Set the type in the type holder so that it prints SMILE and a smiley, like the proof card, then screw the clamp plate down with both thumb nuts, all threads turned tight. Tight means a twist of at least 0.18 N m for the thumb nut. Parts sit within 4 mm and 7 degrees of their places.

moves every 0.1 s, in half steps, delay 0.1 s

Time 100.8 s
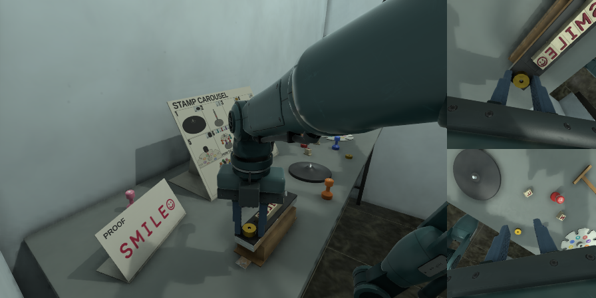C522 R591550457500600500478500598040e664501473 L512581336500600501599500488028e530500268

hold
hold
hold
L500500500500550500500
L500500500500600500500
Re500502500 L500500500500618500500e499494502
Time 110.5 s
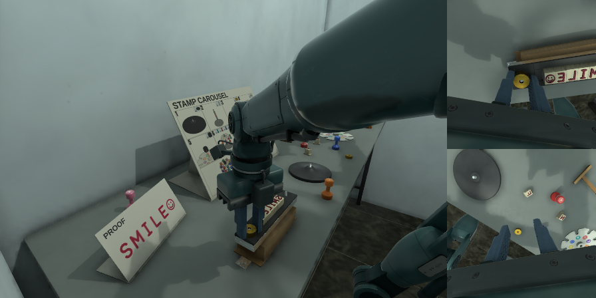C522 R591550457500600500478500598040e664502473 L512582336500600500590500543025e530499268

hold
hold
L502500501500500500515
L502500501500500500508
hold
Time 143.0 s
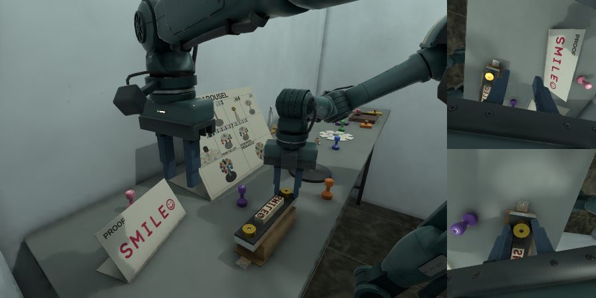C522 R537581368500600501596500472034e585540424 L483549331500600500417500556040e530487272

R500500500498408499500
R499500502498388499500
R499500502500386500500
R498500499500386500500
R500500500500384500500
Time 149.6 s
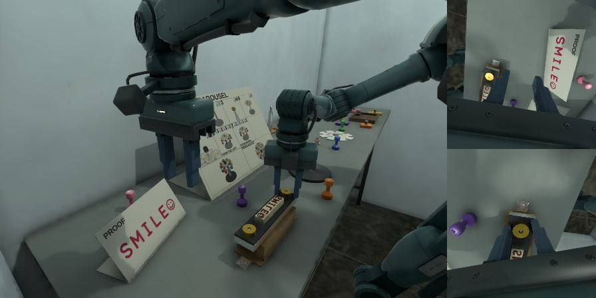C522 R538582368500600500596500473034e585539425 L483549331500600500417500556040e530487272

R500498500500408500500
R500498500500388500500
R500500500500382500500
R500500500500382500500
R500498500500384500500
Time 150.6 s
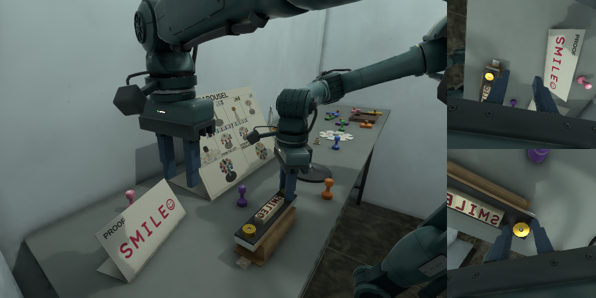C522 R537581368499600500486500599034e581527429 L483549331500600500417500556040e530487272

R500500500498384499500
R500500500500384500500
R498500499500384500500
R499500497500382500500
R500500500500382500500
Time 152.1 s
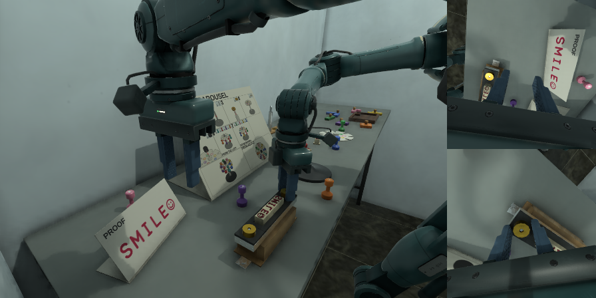C522 R537582368500600500528500404034e577513430 L483549331500600500417500556040e530487272

R500500500500432500500
hold
hold
hold
hold
R502500501500548500500
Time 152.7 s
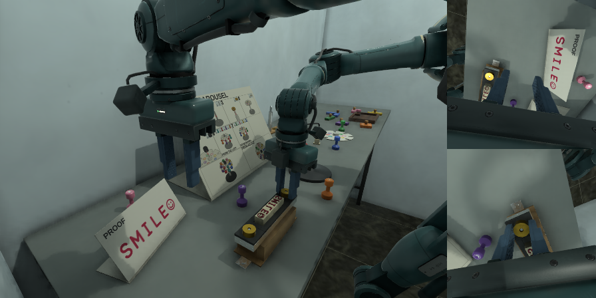C522 R537581368500600500564500423025e577512430 L483549331500600500417500556040e530487272

R502500501500596500500
R502500501501614498500e503518499
R503500499501618498500
R503500499500618500500
R502500501500614500500
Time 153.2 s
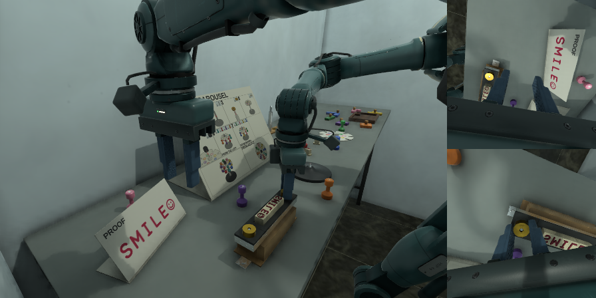C522 R537581368500600500480500402025e577515430 L483549331500600500417500556040e530487272

R502500501500618500500
R502500501500616500500
R502500501500616500500
R502500501500616500500
R500500500500616500500
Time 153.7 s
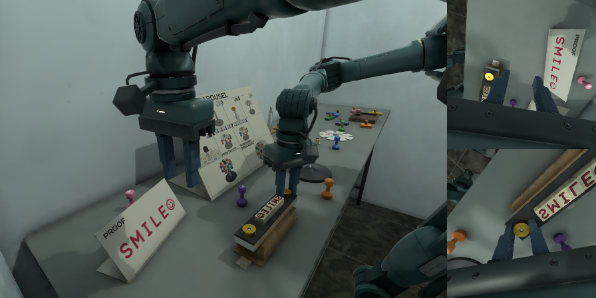C522 R537582368500600500404500473025e578518431 L483549331500600500417500556040e530487272

R500500500500616500500
R500500500500616500500
R500500500500618500500
R500500500500618500500e508526496
R500500500500612500500
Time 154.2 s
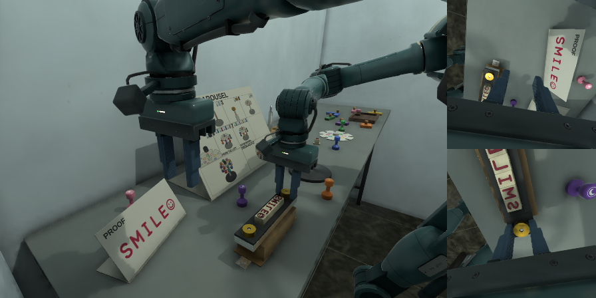C522 R537582368500600500431500573026e579522430 L483549331500600500417500556040e530487272

R500500500500586500500
R500500500500556500500
R500500500500542500500
R500500500500538500500
R500500500500540500500
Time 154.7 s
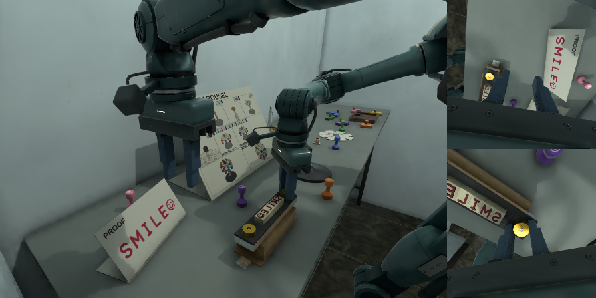C522 R537582368500600500488500599025e580527429 L483549331500600500417500556040e530487272

R500500500500494500500
hold
hold
hold
hold
R500500500500520500500
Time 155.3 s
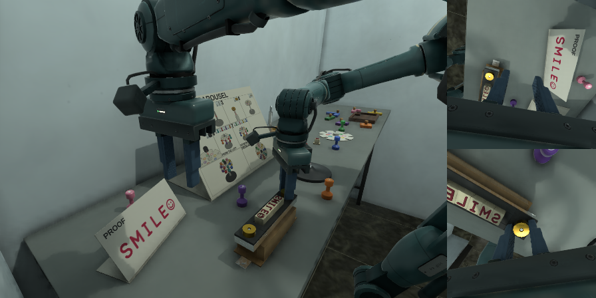C522 R537582368500600500490500599025e581527429 L483549331500600500417500556040e530487272

R501500498500542500500
R501500498500554500500
R501500498500556500500
R501500498500554500500
R501500498500550500500
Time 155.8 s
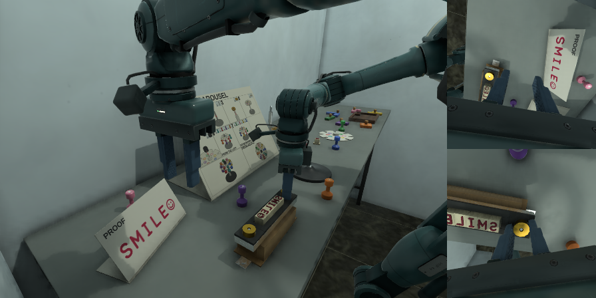C522 R537582368500600500530500595025e581529429 L483549331500600500417500556040e530487272

R501500498500532500500
R499500497
hold
hold
R499500497500500500515
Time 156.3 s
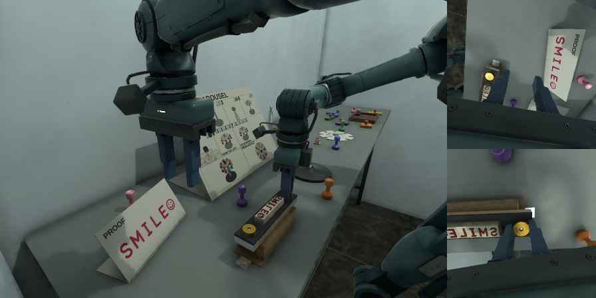C522 R538581368500600501547499588025e581530428 L483549331500600500417500556040e530487272

hold
hold
hold
hold
hold
R502480501500500500505
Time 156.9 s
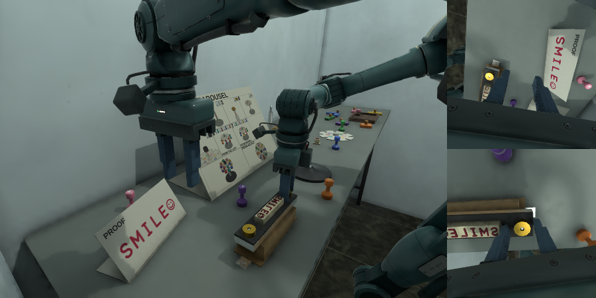C522 R537582367500600501547499588040e581530428 L483549331500600500417500556040e530487272

R505456504
R513434522
R522420544
R535416568500498500500e522442574
R545416582500496500500e532416588
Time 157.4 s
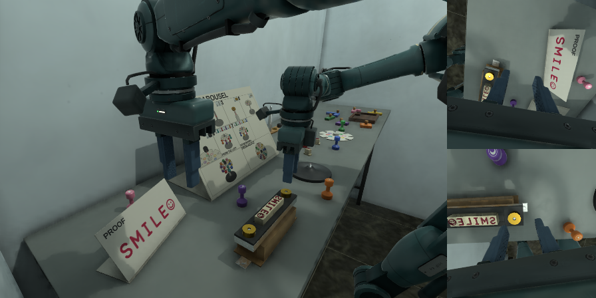C522 R540568372500600501547500588045e582524434 L483549330500600500417500556040e530487272

R551422588e549428590
R548434585499496497500e557434580
R539450569e551450561
R526468547501498498500e537470539
R513484524
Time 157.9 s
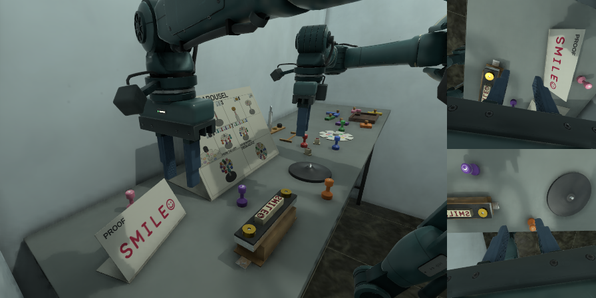C522 R552549393499600500544500590045e594507455 L483549331500600500417500556040e530487272

R504494508
hold
hold
hold
hold
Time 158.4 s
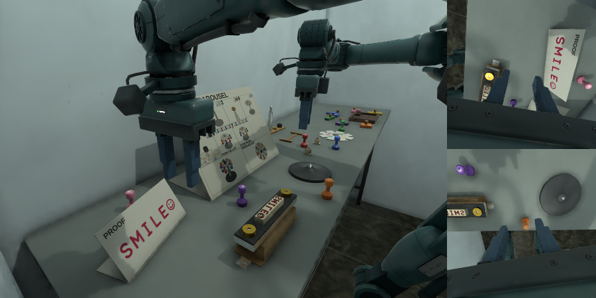C522 R554547397500600500544500590045e596505457 L483549331500600500417500556040e530487272

hold
hold
hold
hold
hold
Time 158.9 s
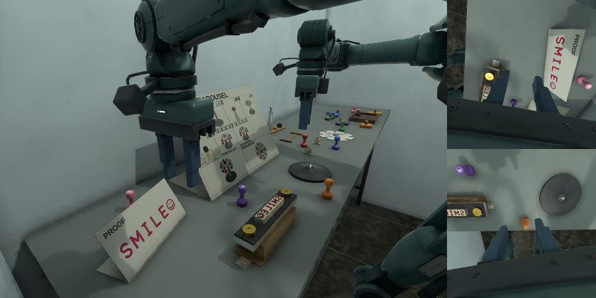C522 R554547397500600500544500590045e596505457 L483549331500600500417500556040e530487272

done
